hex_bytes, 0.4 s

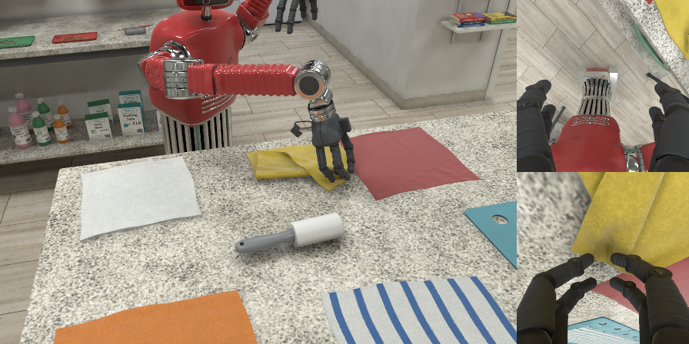R 183 635 949, 31 94 -14, 40 0 91, 20, tips 19 -18 146, 18 18 147, -18 17 147, -18 -17 147. L 101 396 1368, 0 100 0, -54 0 -84, 126, tips 18 74 147, 18 -74 147, -18 -74 147, -18 74 147. Camera 1549, -1 55 83, 100 2 0

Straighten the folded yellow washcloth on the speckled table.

7E67AC7BD800800800CE98007DC7FE8008237FB8008297FE8007D67FD800800800800800800000800800800800800800800800800800800800
